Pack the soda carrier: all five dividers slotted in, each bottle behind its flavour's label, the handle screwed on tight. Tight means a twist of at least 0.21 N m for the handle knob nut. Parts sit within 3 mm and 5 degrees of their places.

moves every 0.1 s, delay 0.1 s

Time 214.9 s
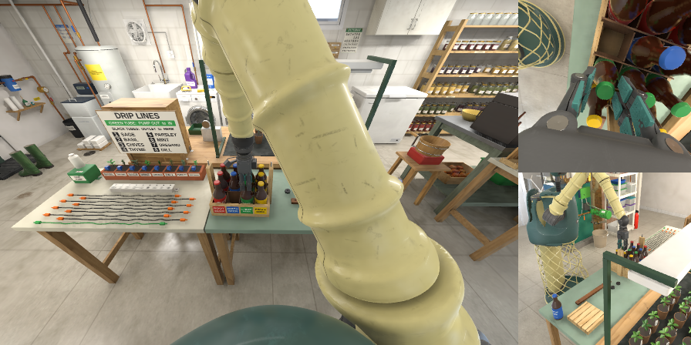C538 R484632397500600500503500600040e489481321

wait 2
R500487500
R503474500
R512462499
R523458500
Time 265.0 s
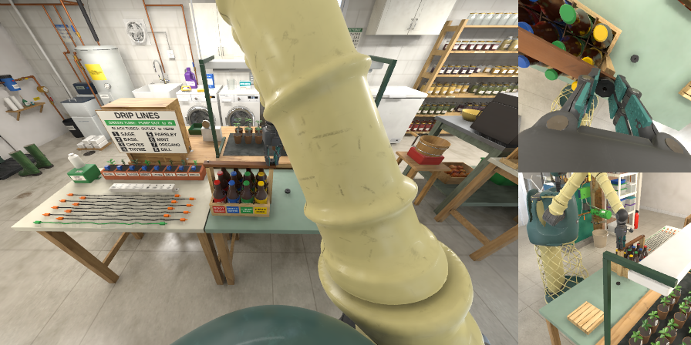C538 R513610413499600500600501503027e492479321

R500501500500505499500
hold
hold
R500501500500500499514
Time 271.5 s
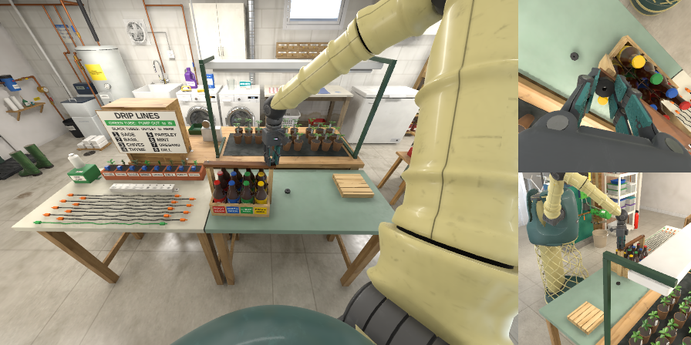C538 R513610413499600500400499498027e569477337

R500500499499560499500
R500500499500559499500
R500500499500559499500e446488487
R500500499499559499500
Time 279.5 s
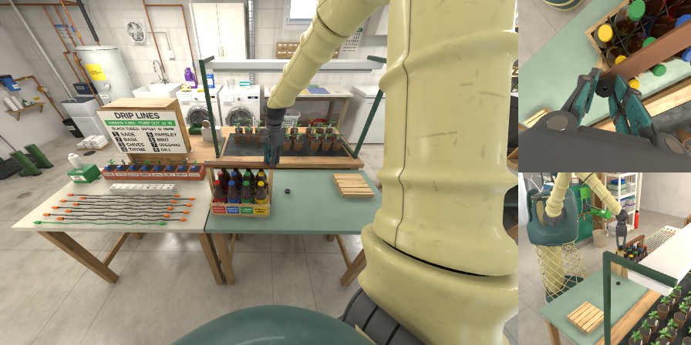C538 R513611413499600500447499584027e546471331

R500500499500519499500e483498496
R500500499500519499500
R500499499499519499500
R500499499499519499500
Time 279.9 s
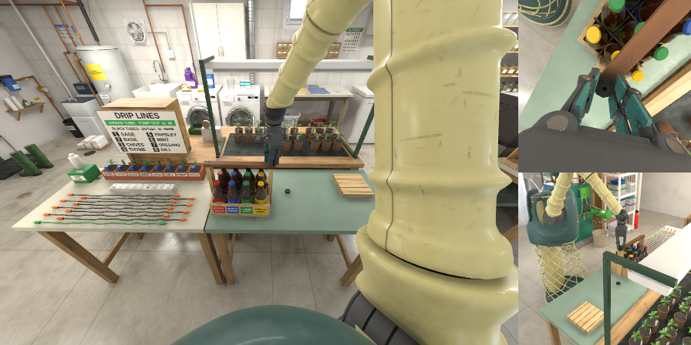C538 R513610413500600500469499595027e539470329

R500499499499517499500
R500499499499512500500
R500499499499508500500
R500499499500507499500
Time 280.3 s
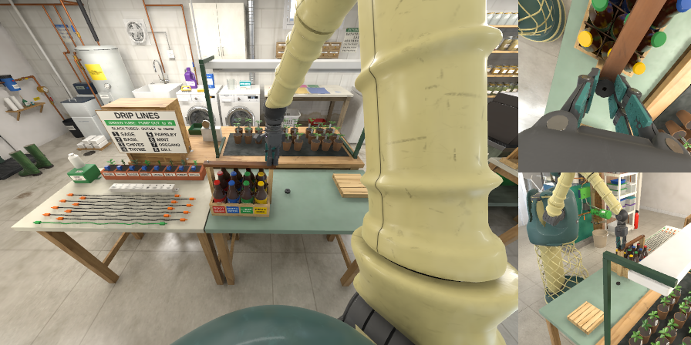C538 R513610413500600500487500599027e534469328

R500499499500507499500
R500500500499507500500
R500499499500498500500
hold
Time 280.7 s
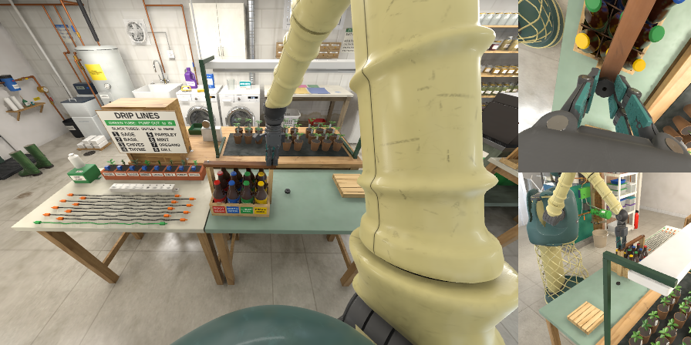C538 R513610413500600500491500600027e533470328

hold
hold
hold
R500499499500503500500
R500499499500508500500
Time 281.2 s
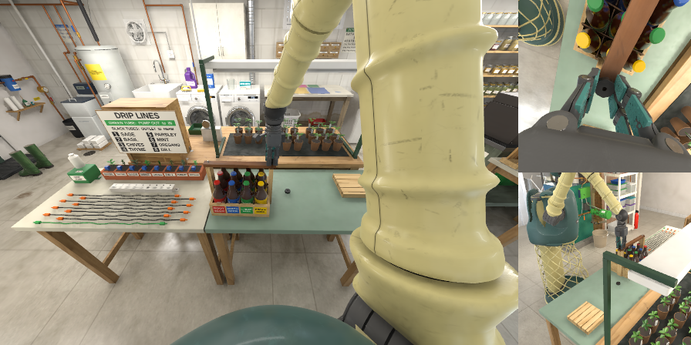C538 R513610413500600500492499600027e532469328

R500499499500507500500
hold
hold
R500499499500502500519
hold
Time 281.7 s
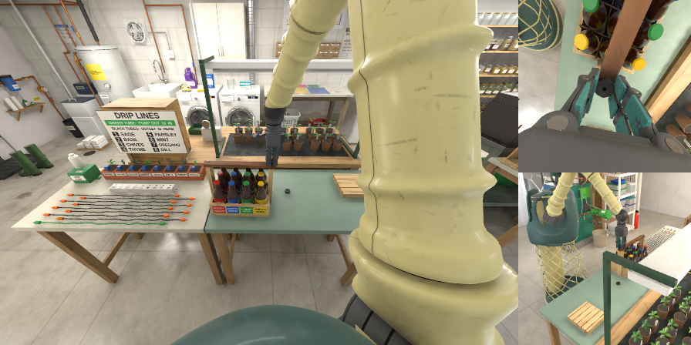C538 R513610413500600500497500600027e531469327

hold
hold
hold
hold
R500490501500495500500
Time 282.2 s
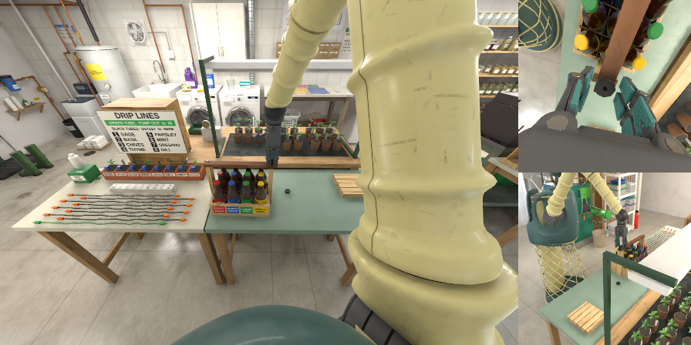C538 R513610413500600500498500600046e531469327

R502480502500488500500
R508480507500479500500
R516488514500470500500e540502509
R525503521500460500500e553512522
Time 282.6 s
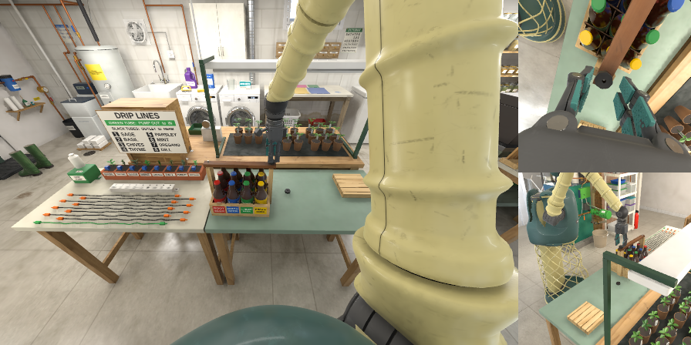C538 R515604415500600501475499597046e542468328

R531516525500453500500e559521529
R533526521500450499500e560527530
R531530515500449499500
R525535510500449500500
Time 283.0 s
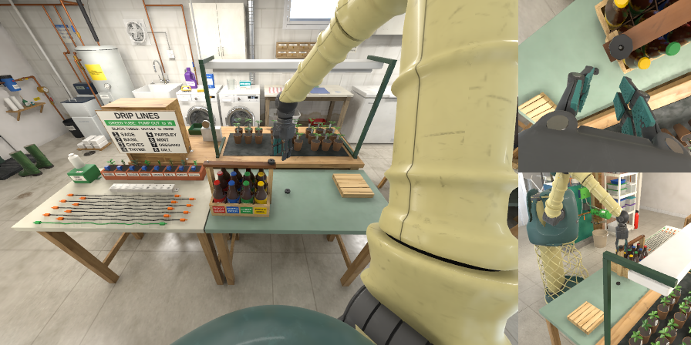C539 R528611424500600500418500558046e567479339

R520540507500449500500
R516544504500449500500e542537524
R512545503501449500500e539539523
R508545502501449500500e533540522
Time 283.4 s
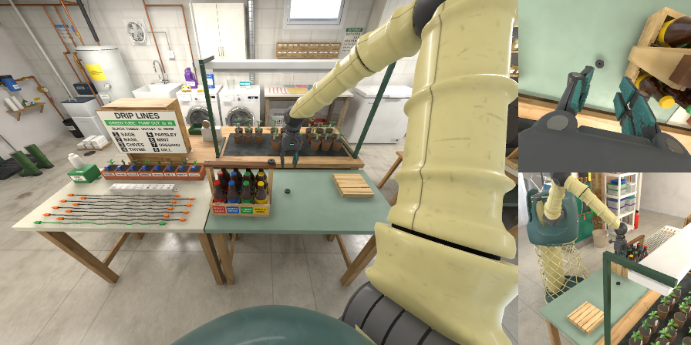C539 R537629427500600499401500485046e585495350

R506546501500448500500e528541521
R504545501500450500500e524542520
R503546501501450500500e521542519
R501544500501452500500e517539517
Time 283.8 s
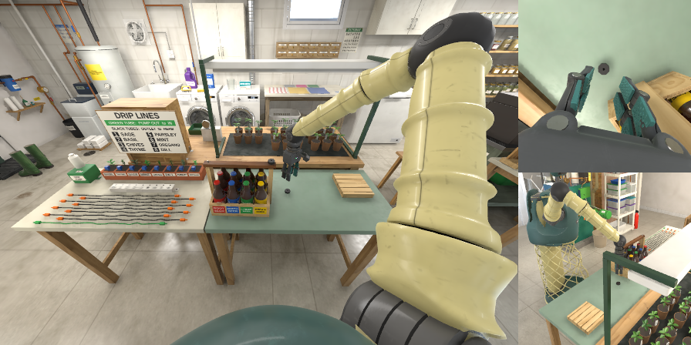C539 R540651428501600500447500415046e596513359

R500541499500456500500
R499530500500472501500
R499520499501487501500
R499511498
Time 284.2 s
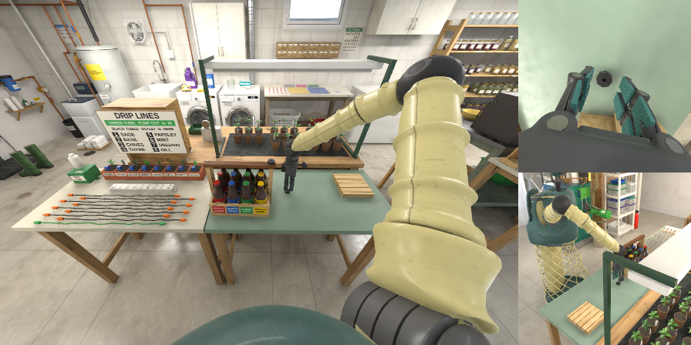C539 R540665429500600499489499401046e599525364

R500505499
R499502500500500500500
hold
R500499499
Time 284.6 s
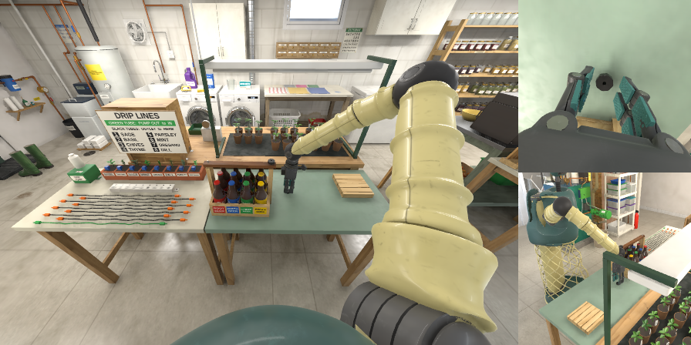C539 R540668429500600500491500400046e598526365

hold
hold
hold
R499507500500502500500
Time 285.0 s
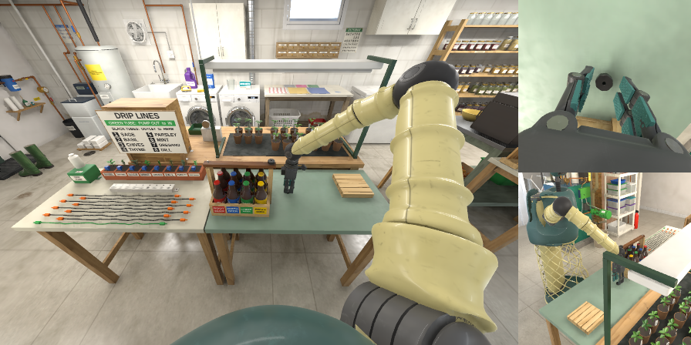C538 R540667428500600500491500400046e599526365

R499513500500503500500
R499515499
R499512499
R500507499
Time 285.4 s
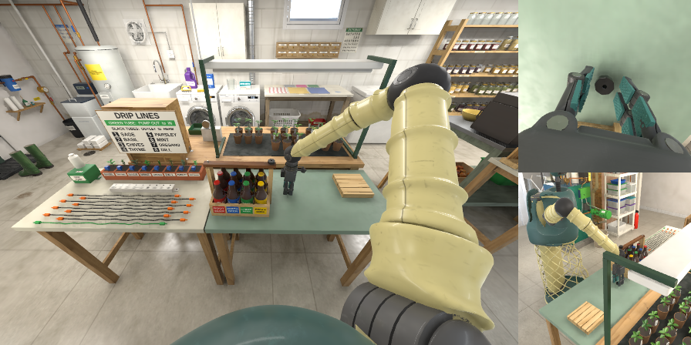C539 R540673428500600500488500401046e596528368

hold
hold
R500499500500500500460
R500499500500500500460
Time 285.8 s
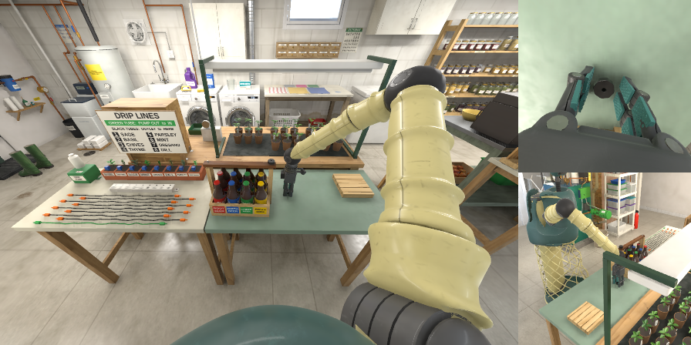C538 R540674428500600500488500401045e596528368

R499499500500500500460
hold
hold
R500500499
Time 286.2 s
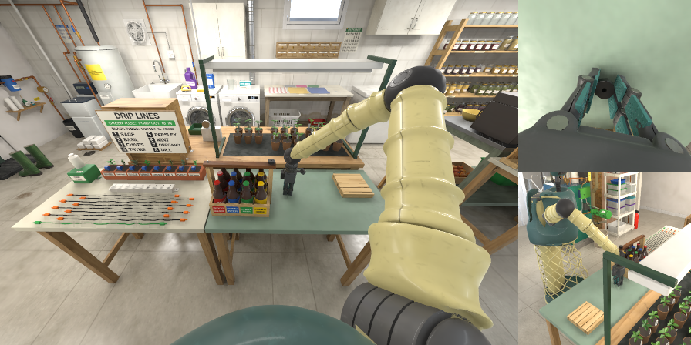C538 R540674428500600500488500401027e596528368

hold
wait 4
R499487500500497500500e507496495
R499472500500492500500e512490489
R497459500500484500500e517486485
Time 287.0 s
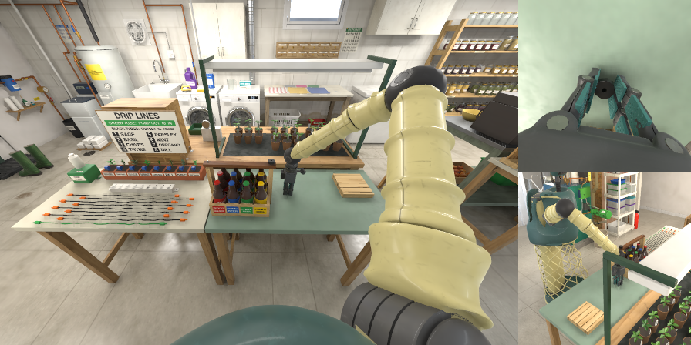C539 R540670428500600500491500400027e599526365

R494452500500477499500e518486484
R490448501500473499500e516486484
R485447502500472500500e511488486
R479448502499472500500e505489490
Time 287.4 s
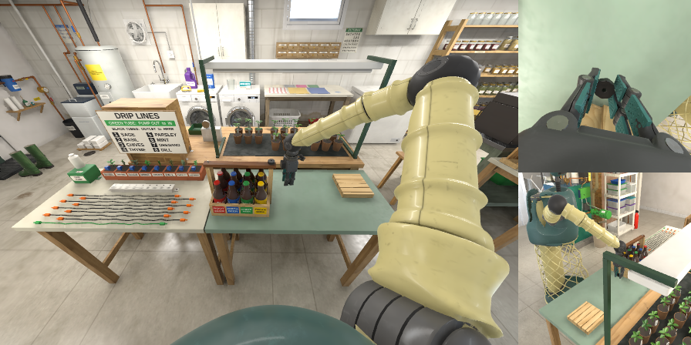C538 R537650429500600501526501403027e606520359

R474450502499472500500e498489495
R467454504500472499500e490490500
R462458505500472500500
R457464505500471500500
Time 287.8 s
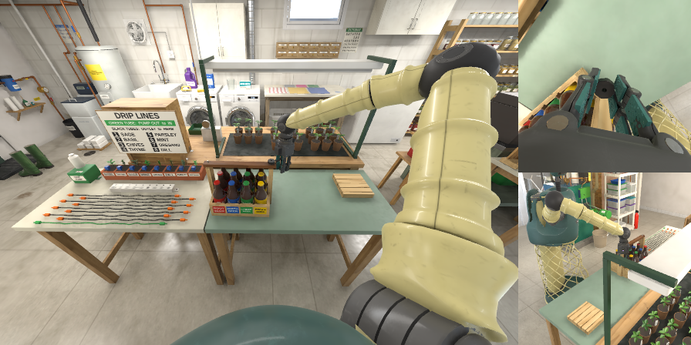C538 R525629431500600501563500422027e602516358

R454469504500472500500
R452475502500473500500
R450479499500472500500e472498512
R449483494500472501500e472500512
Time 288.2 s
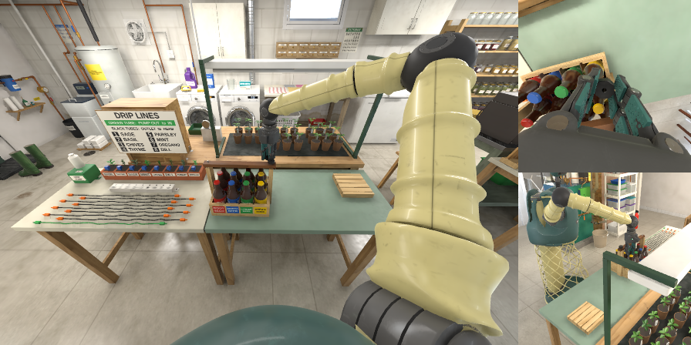C538 R505616432500600500589500455027e590513362

R448484489500472501500e471498510
R448485486500472501500e470498509
R447484485500472500500e469498508
R447485485500472500500e468499508
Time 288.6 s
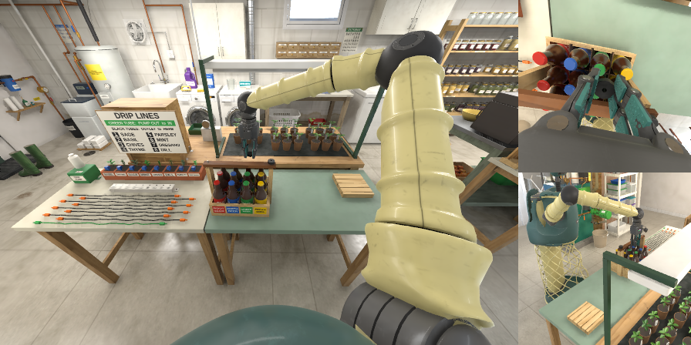C538 R483609427500600500600500497027e576512366

R447485486500472501500e467499507
R448485486500472501500e467500507
R449484486500472501500e466501506
R451485486500473500500e466502505
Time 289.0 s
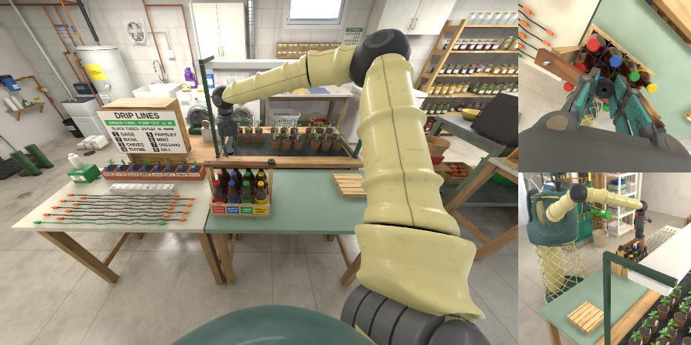C538 R457602420500600500590500543027e561512369

R453487487500474500500e467503505
R461498489500477500500e472507506
R472510493500482501500
R486519496500487501500
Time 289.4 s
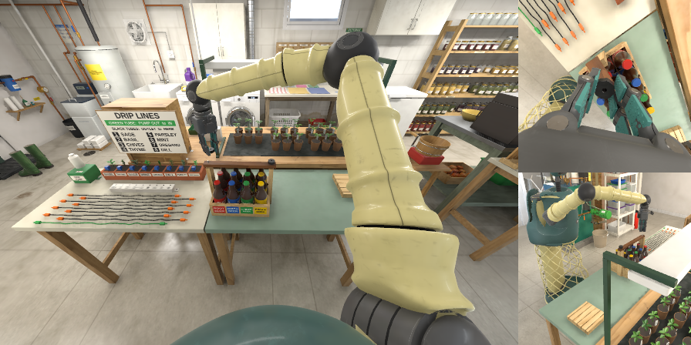C538 R441601416500600500571500571027e549515372

R496519499500492501500
R500513499
R500506499
hold
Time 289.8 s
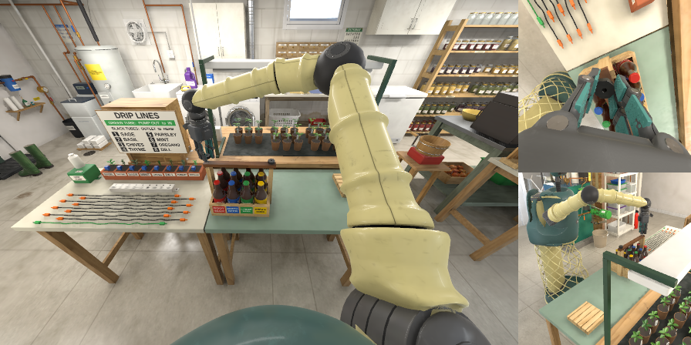C538 R439606415500600500565500576027e548517373

R500500500
hold
hold
hold
R500502500
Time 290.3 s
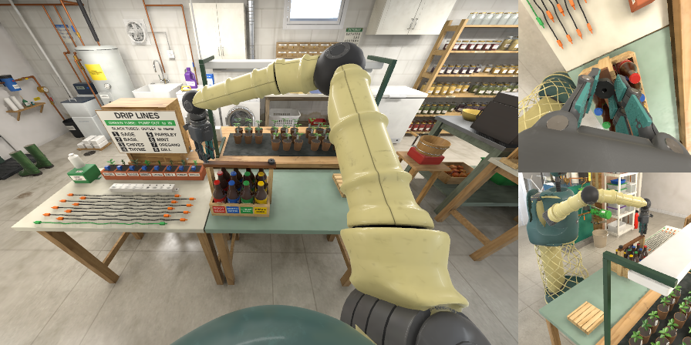C538 R439607415500600500565500576027e548518373

R500504500
R500506500
R500506500
R500506500
